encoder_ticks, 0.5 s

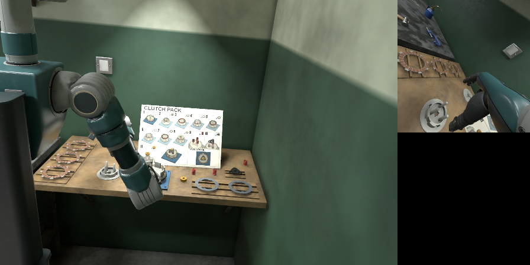R joints 5 25 -20 117 29 -56 -14, 508 -71 152, 34 6 -94, 71 64 30, 96, tips 15 -10 124, 23 103 125, 6 105 125, -10 40 66, -21 39 60. Torso joints 841. Base. Camera -722 -429 757, 92 -3 -38, 0 -100 9
2108,2331,1825,3381,2380,1411,1883,96,15,-10,124,23,103,125,6,105,125,-10,40,66,-21,39,60,841,0,0,2048

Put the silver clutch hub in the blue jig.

2255,2293,1770,3187,2452,1241,1900,96,15,-11,124,23,103,125,6,104,125,-11,40,66,-20,39,60,841,0,0,2048
